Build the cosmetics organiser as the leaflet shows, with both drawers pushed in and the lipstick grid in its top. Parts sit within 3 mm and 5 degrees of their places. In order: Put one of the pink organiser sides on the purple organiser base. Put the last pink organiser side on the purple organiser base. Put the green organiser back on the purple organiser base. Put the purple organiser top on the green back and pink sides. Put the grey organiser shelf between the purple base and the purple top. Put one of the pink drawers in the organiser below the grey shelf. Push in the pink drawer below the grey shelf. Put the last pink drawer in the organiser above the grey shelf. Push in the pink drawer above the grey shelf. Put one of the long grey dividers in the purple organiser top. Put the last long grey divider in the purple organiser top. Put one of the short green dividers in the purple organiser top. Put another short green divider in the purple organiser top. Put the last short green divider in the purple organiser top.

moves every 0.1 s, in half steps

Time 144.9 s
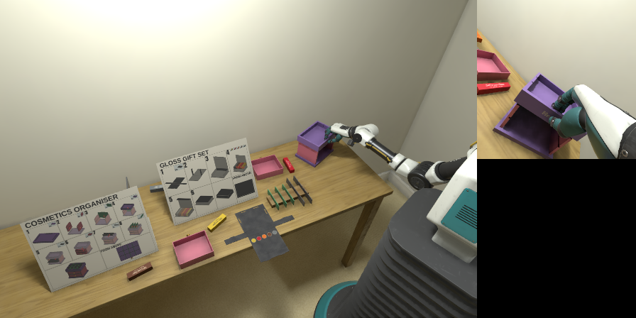C544 R614768563470591528435459564002t517538623i525555626m506555625r490543556l478542551e682733464

hold
R502494496
hold
R502494496504500500500
R500496496
R500498496
R500500498
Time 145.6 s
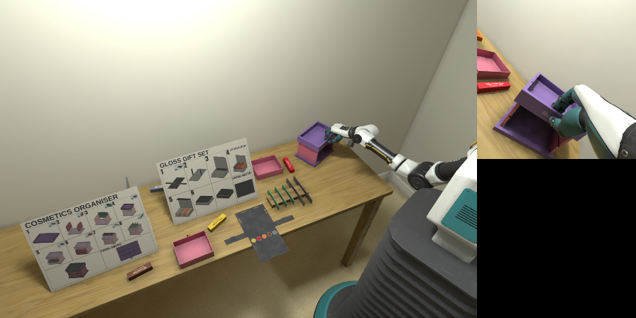C544 R614768563471591529435459563002t517538623i525555626m506555625r490543556l478542551e682733464

R500500498
R500500496
R500500496t506536480
R500500496
